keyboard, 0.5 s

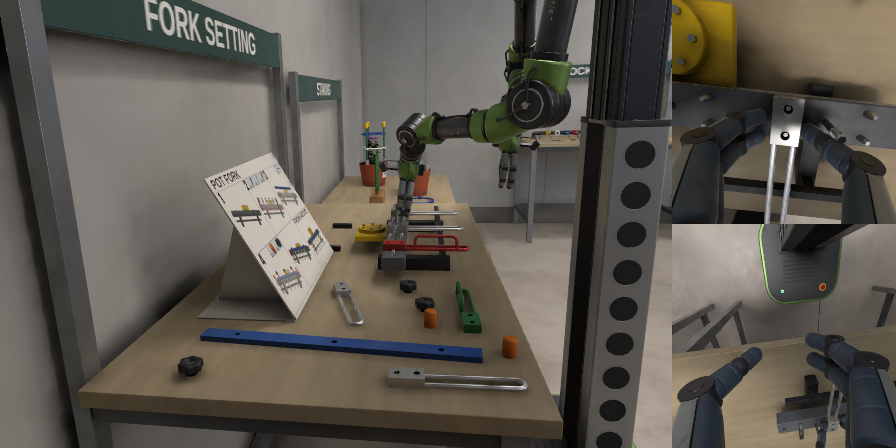R 488 264 1492, -12 99 -8, -15 -10 -98, 45, tips 0 -32 146, 12 30 147, -12 31 146. L 182 319 1425, -14 99 -2, 14 4 99, 35, tips 0 25 144, 12 -27 146, -12 -27 146. Base. Camera 396, -1 24 97, 100 4 0

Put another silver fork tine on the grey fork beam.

L> a2 r23 i1 e4 j1 z16 thumb 0 6 1 index 0 -1 1 middle 0 -1 1
